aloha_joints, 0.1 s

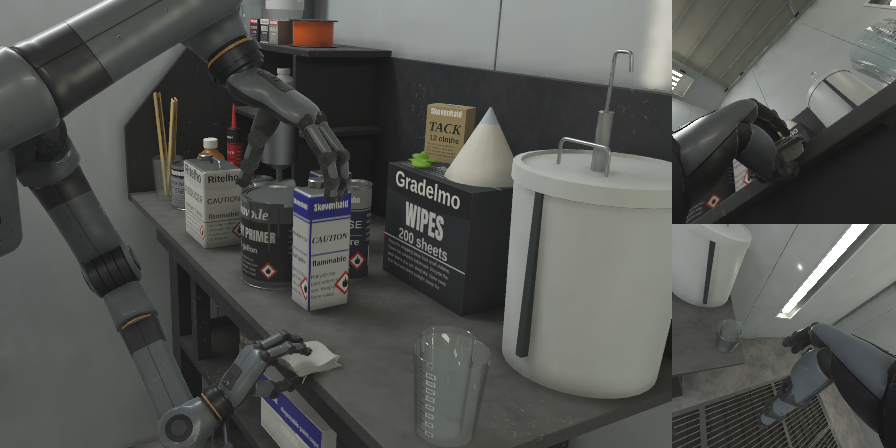R joints 95 37 -51 78 -117 96 -126, 595 37 401, 0 0 -100, 100 0 0, 96, tips 17 -13 122, 29 106 123, 6 107 125, -18 107 121. L joints 11 26 -51 61 -86 -102 128, 522 299 8, 66 74 -14, -10 -11 -99, 40, tips 17 -18 124, 26 -75 125, 6 -75 124, -13 -40 66. Torso joints 826. Camera 857 -715 598, -25 92 -30, 96 27 3
[0.184, 0.448, -0.896, 1.057, -1.495, -1.783, 2.238, 0.42, 0.017, -0.018, 0.124, 0.026, -0.075, 0.125, 0.006, -0.075, 0.124, -0.013, -0.040, 0.066, 1.667, 0.647, -0.898, 1.353, -2.035, 1.672, -2.195, 1.00, 0.017, -0.013, 0.122, 0.029, 0.106, 0.123, 0.006, 0.107, 0.125, -0.018, 0.107, 0.121, 0.826]

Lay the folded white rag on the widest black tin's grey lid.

[0.188, 0.448, -0.893, 1.049, -1.493, -1.780, 2.244, 0.32, 0.017, -0.023, 0.124, 0.025, -0.069, 0.125, 0.006, -0.070, 0.124, -0.013, -0.040, 0.067, 1.667, 0.644, -0.899, 1.349, -2.036, 1.671, -2.196, 1.00, 0.017, -0.013, 0.122, 0.029, 0.106, 0.124, 0.006, 0.107, 0.125, -0.018, 0.107, 0.121, 0.826]
